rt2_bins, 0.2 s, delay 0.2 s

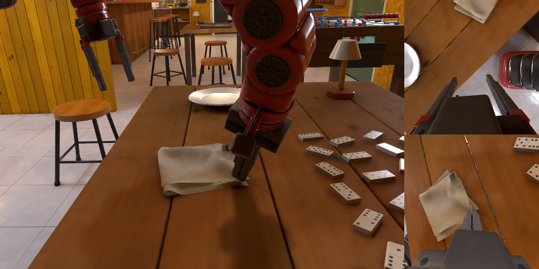R 541 -411 22, 19 41 -89, 33 -88 -34, 2. L 541 -22 120, 10 -24 -97, -99 -10 -8, 70. Camera 176 -720 289, 62 68 -38, 73 -68 -3

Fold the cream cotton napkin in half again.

0 128 128 128 128 128 128 255 128 128 128 128 128 128 32
